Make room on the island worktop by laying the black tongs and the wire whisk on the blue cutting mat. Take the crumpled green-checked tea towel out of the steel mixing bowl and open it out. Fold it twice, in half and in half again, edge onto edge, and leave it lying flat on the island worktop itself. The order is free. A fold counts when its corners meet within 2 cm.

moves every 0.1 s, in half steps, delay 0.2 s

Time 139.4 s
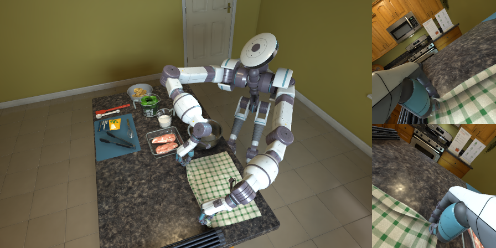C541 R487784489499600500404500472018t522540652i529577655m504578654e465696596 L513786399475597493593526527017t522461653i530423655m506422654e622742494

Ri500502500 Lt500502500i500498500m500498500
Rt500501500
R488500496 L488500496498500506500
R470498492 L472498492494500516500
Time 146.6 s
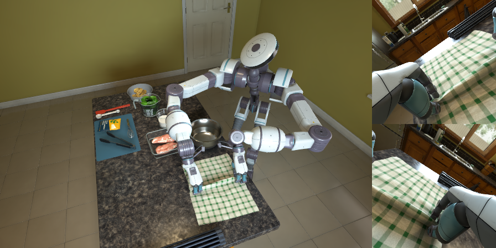C541 R503787445500600499526499404005t522542653i529571654m505564654e471722580 L562789462499600500474500597008t521459654i530431656m506430655e671737487

Rt504535485i500478491m501489494 Li500507499m500506500
Lm500503500
R498512500t504533485m501488494 Lt501484496i499511496m501504498
Rt503534485 L500508500t503470490i498519492m501508495
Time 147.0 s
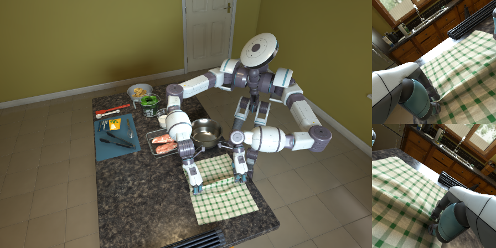C541 R502787445500600499526499404000t523547652i533568654m506565654e471722580 L562789462500600500474500597004t521460654i530436655m505436655e671737487

Rm501487494 Lt505461483i498526487m501512493
Ri496479491 L500508498
Rt503534484 L500508498m501511494
Rt503535484i496479490 L500510498i499526487
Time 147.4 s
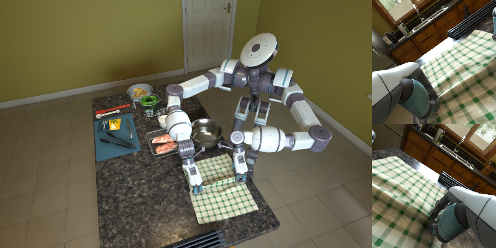C541 R502787445500600499526499404000t523547652i533569654m505565654e471721580 L562789462500600500474500597000t520455653i528437655m506437654e671738487

Rm502487494
Ri495479490
hold
Ri492481491
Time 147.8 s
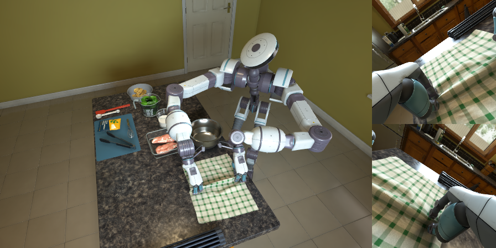C541 R502787445500600499526499404000t524546653i536567654m505565654e471721580 L562790462499600500474500597000t521453652i530437655m506437654e671738487

hold
Ri494480490 Lm500511494
Ri501478490
hold
